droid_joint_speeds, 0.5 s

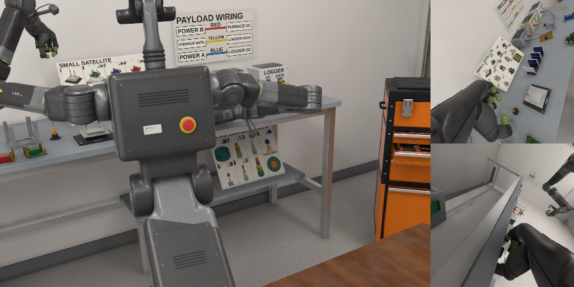R joints 33 75 -44 100 -9 32 -8, 537 -300 815, 94 26 -22, -27 96 0, 26, tips 15 19 124, 15 75 126, 6 44 74, -10 41 66, -22 39 60. L joints 103 56 -34 99 89 -113 18, 450 310 1138, 0 0 -100, -92 40 0, 18, tips 17 -24 107, 17 -70 108, 6 -43 74, -10 -40 66, -22 -39 60. Torso joints 178. Base. Camera -1223 201 1341, 91 -27 -33, -30 -95 -4

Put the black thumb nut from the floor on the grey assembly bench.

[-0.07, 0.07, 0.05, 0.07, 0.08, -0.01, -0.04, 0.69, 0.000, -0.003, 0.000, 0.000, 0.002, 0.000, 0.000, 0.000, 0.000, 0.000, 0.000, 0.000, 0.000, 0.000, 0.000, 0.00, 0.00, 0.00, 0.00, 0.00, 0.00, 0.00, 0.81, 0.000, 0.000, 0.000, 0.000, 0.000, 0.000, 0.000, 0.000, 0.000, 0.000, 0.000, 0.000, 0.000, 0.000, 0.000, 0.000, 0.000, 0.000, 0.000]
